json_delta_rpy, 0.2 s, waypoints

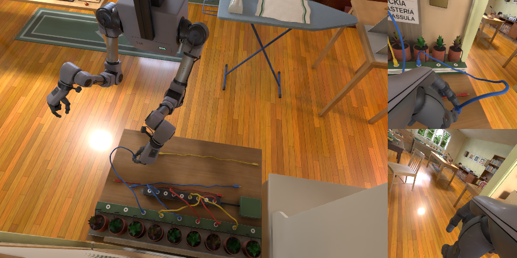R 495 -341 180, 26 1 -97, 80 -57 20, 11, tips 15 28 124, 22 64 125, 5 43 74, -11 40 66, -27 38 59. L 598 86 148, -5 -69 -72, -96 -16 22, 0, tips 10 -39 123, 21 -57 125, 5 -45 63, -12 -43 56, -28 -40 51. Base. Camera 925 426 1158, -47 -10 -87, -27 96 3

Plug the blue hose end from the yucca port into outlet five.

{"right": {"position": {"x": -0.2, "y": -0.7, "z": 0.0}, "rotation": {"roll": 0.4, "pitch": -0.1, "yaw": -0.7}, "thumb": {"thumb_x": 0.1, "thumb_y": 0.0, "thumb_z": 0.0}, "index": {"index_x": 0.4, "index_y": -0.7, "index_z": 0.0}, "middle": {"middle_x": 0.0, "middle_y": 0.1, "middle_z": -0.1}, "ring": {"ring_x": -0.1, "ring_y": 0.2, "ring_z": -0.6}, "little": {"little_x": -0.1, "little_y": 0.0, "little_z": 0.1}}, "left": {"position": {"x": 7.3, "y": 86.8, "z": -12.6}, "rotation": {"roll": 0.0, "pitch": 0.0, "yaw": 29.4}, "thumb": {"thumb_x": 7.5, "thumb_y": -19.9, "thumb_z": -7.9}, "index": {"index_x": -1.7, "index_y": 19.8, "index_z": -9.0}, "middle": {"middle_x": 0.0, "middle_y": 0.0, "middle_z": -0.1}, "ring": {"ring_x": 0.2, "ring_y": 0.4, "ring_z": 0.4}, "little": {"little_x": 0.2, "little_y": -0.1, "little_z": 0.0}}, "base": {"forward": 0.1, "left": 0.6, "turn_left": 0.0}}
